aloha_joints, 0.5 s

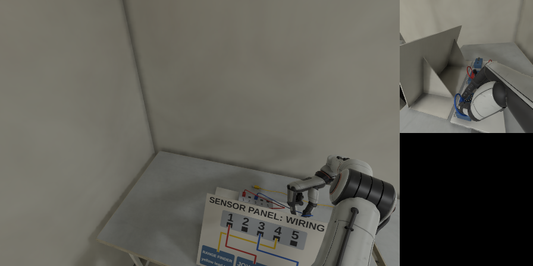R joints 26 60 63 -105 -138 130, 501 -152 96, -68 7 -73, 6 100 4, 2, tips 21 48 177, 23 80 178, 9 64 89, -15 61 80, -31 59 72. Torso joints 532. Base. Camera 28 176 815, 79 19 -58, 24 -97 0
[0.454, 1.049, 1.105, -1.832, -2.405, 2.277, 0.02, 0.021, 0.048, 0.177, 0.023, 0.080, 0.178, 0.009, 0.064, 0.089, -0.015, 0.061, 0.080, -0.031, 0.059, 0.072, 0.532, 0.000, 0.000, 0.000]

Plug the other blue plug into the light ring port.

[0.447, 1.038, 1.127, -1.901, -2.329, 2.240, 0.00, 0.022, 0.055, 0.175, 0.024, 0.072, 0.176, 0.009, 0.063, 0.090, -0.015, 0.061, 0.081, -0.030, 0.059, 0.073, 0.531, 0.000, 0.000, 0.000]
